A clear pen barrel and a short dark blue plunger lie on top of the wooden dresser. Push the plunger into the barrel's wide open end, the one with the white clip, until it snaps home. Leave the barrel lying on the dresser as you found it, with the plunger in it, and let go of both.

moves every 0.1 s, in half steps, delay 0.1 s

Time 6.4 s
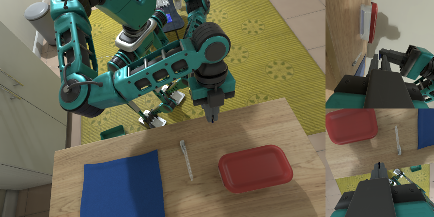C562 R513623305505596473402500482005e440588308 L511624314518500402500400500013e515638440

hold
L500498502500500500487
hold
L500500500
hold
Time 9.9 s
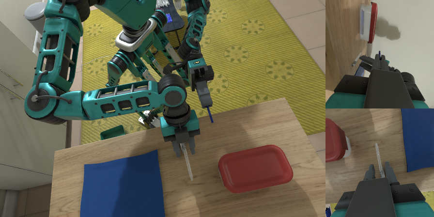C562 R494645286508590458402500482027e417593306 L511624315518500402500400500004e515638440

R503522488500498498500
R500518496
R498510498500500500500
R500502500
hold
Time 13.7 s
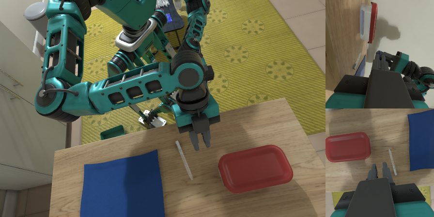C562 R500627288512590459404500473027e421588305 L511624315518500402500400500004e515638440

R439552505500490500500
R455560503500492500500
R471554503
R484542502500498500500
R492522501
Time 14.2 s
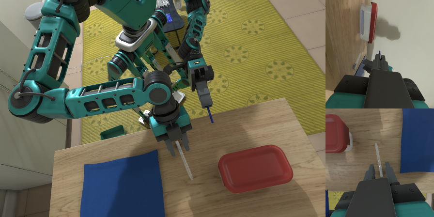C562 R489640289515590460406501467032e409589307 L511624315518500402500400500004e515638440

hold
hold
hold
R507506491500500500491
R512512481
R513514479
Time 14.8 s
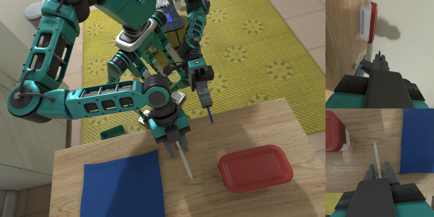C562 R489642288515590460406501467030e408590307 L511624315518500402500400500004e515638440

R510512481
R510516483
R510520487500498500500
R505520493
R502516496500500500500
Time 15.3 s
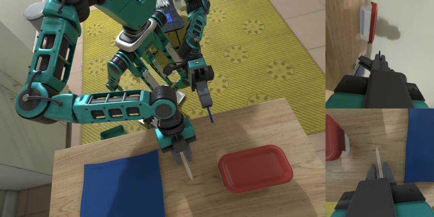C562 R492647283515591460406500466023e411592307 L511624315518500402500400500004e515638440

R500508500
R500502500
hold
R500500500500500500477
hold
hold
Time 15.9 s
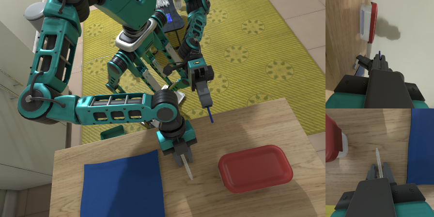C562 R493649282515591460406500466023e411593307 L511624315518500402500400500004e515638440

hold
hold
hold
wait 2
R500476498500504500500
R503450494500506500500
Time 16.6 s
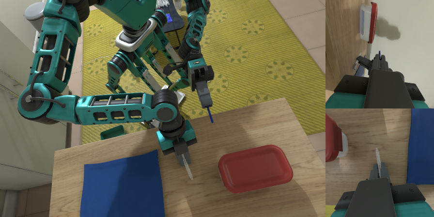C562 R492649282514591460406500466010e411592307 L511624315518500402500400500004e515638440

R503434492500506500500
R507430493500506500500
R519430492500508500500
R535438494500508502500
R553454496500508502500
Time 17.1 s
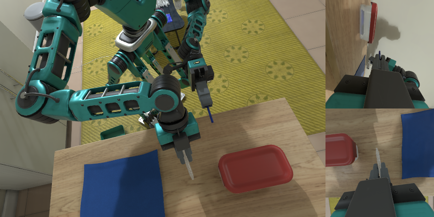C562 R496630280512591459404501473010e418588305 L511624315518500402500400500004e515638440

R566472502500508500500
R574484507500506500500
R573490509498506500500
R555494515498508498500
R532496522500506498500
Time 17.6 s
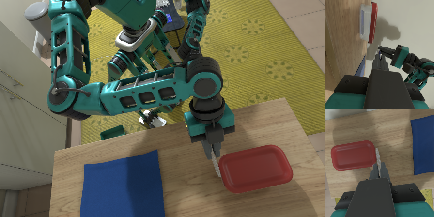C562 R513624281509591459402500479010e436588307 L511624315518500402500400500004e515638440

R512498522
R502500518 L500500500
R499500512
hold
hold
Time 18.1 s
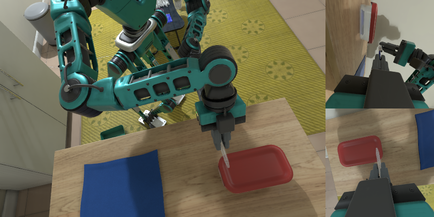C562 R517623286508591459402501482010e440588308 L511624315518500402500400500004e515638440

hold
hold
R498502500
R498504502
R498504504
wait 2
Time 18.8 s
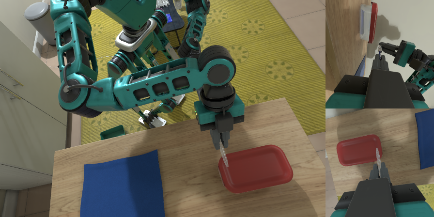C562 R516624287508591459402501482010e440588308 L511624315518500402500400500004e515638440

R500500502
hold
R500500500
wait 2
R500500502
R500502504
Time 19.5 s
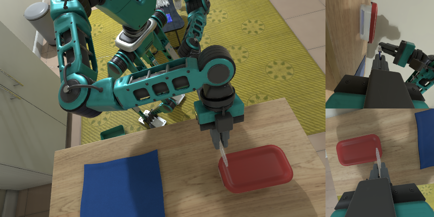C562 R516624287508591459402501482010e440588308 L511624315518500402500400500004e515638440

R497502506
R497500510
R497500510
R499502510
hold
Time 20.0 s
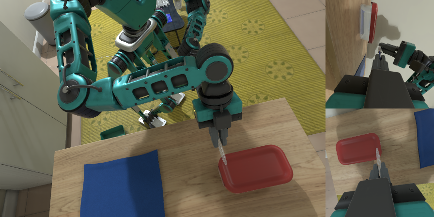C562 R516624289508590458402501482010e439588307 L511624315518500402500400500004e515638440

R501500506
hold
hold
R500500504
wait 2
R502500498
R503502492
R504500486498502500500
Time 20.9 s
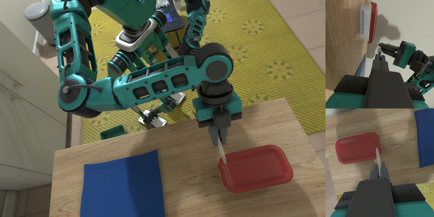C562 R516624289508591459402500482010e439588307 L511624315518500402500400500004e515638440

R501500488496502500500
R501500492494500499500
R501500492494500499500
hold
hold
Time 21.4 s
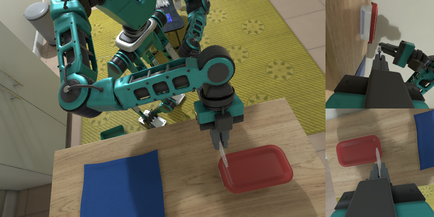C562 R516624286508589456402500482010e440588308 L511624314518501402500400499004e515638440

R500500496 L498498502498500500500
hold
hold
R500500496
R500498496
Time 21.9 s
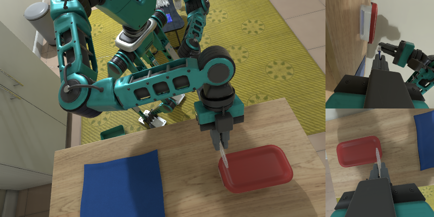C562 R516624286508589456402500482010e440588308 L511624314518500402500400500004e514638440

R501498494
R501500494
R501500494
R501500494
hold
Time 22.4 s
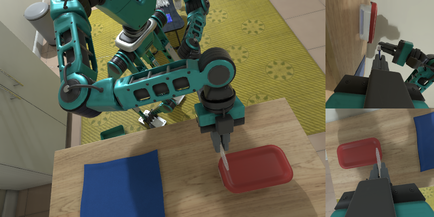C562 R516624284508589455402500482010e440588307 L511624315518500402500400500004e514638440

hold
R500500504
R499502506
hold
hold
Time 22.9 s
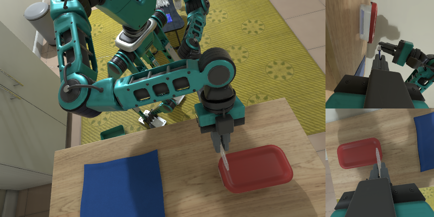C562 R516624285508589455402500482010e440588308 L511624315518500402500400500004e514638440

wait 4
R502502500
R502502502
R502500504
hold
hold
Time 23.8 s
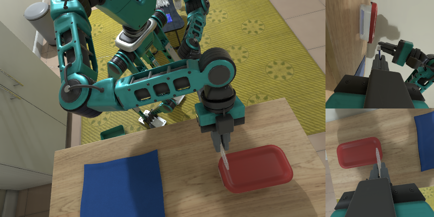C562 R517625285508589455402500482010e440588308 L511624315518500402500400500004e514638440

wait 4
R498500502
hold
R498500504
R499500506
R499500508
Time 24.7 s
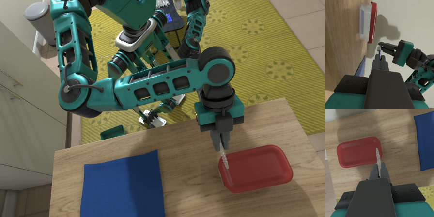C562 R516624286508589455402500482010e439588308 L511624315518500402500400500004e514638440

R501500510
R499500510
hold
L500500500
hold
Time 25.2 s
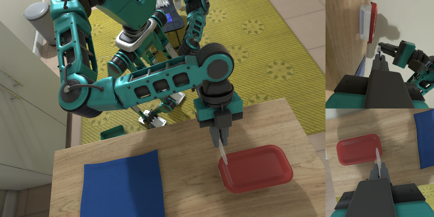C562 R516624288508589455402500482010e439588308 L511624315518500402500400500004e514638440

hold
hold
R499500508
R498500516
R495502524
R494502530
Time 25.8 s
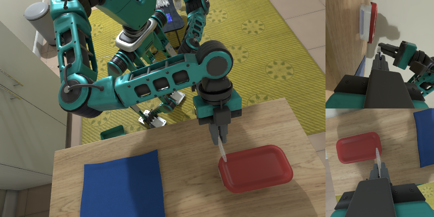C562 R516625291508589455402500482010e439589308 L511624315518500402500400500004e514638440

R494500530
R495498528500500500500
R495500522
R498500516
R499500510
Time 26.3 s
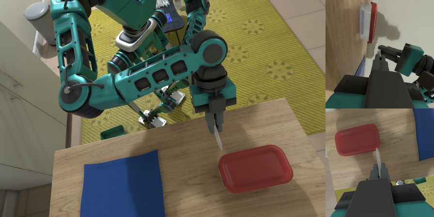C562 R514624298508589455402500482010e439589308 L511624315518500402500400500004e514638440

R499500510
R499500510
hold
R501502508
hold
R502502500
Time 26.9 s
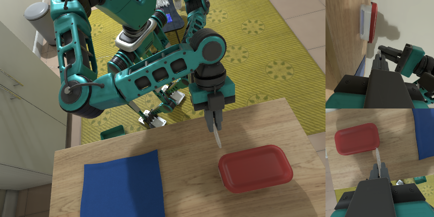C562 R514624298508589454402500483010e439589308 L511624315518500402500400500004e514638440

R503500492
R502498486
R502498486
R501500488
R503500492
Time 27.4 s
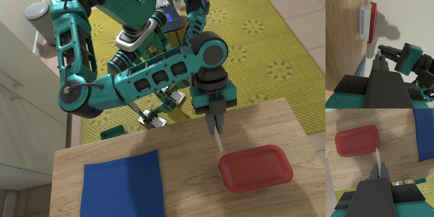C562 R515624296508589456402500482010e439589307 L511624314518500402500400500004e514638440

hold
R501498494
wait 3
R500500498 L498502504500500500515
R500500500
hold
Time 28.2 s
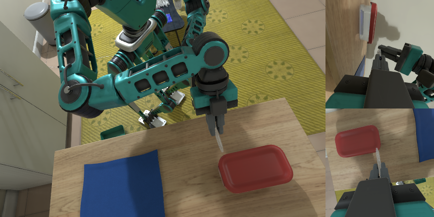C562 R515624296508589455402500482010e439589308 L511624314518500402500400500009e514638440

R500500498 L500502504500500500519
R500500482 L497500512e511500509
R494500463 L495500524e514504520
R469502458502500500500 L494500534e509510529
R438506462 L493500541
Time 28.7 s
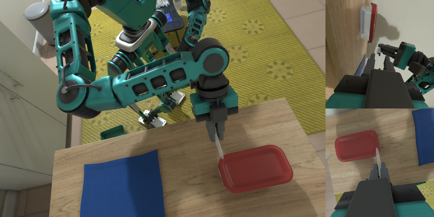C562 R512624289508589456402500482010e435588307 L510624319518500402500400500028e516639444

R421514468502498500500 L491500543
R417524472 L491500543
R434548478502500500500 L493500541
R458570485504500500500 L493498541
R479574491 L495500540
